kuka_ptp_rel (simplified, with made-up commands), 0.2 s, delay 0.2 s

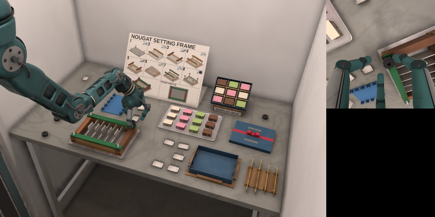R joints -55 26 64 -32 -65 -125, 400 370 70, -1 -1 -100, -99 -13 1, 55, tips 0 -33 152, 35 20 153, -29 17 152. Torso joints 845. Base. Camera 381 -724 1012, 10 77 -63, 99 -14 0

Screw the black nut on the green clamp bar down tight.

PTP_REL {A1 2.93, A2 -3.90, A3 6.09, A4 1.71, A5 -0.33, A6 -3.84}
GRIP(50.1)
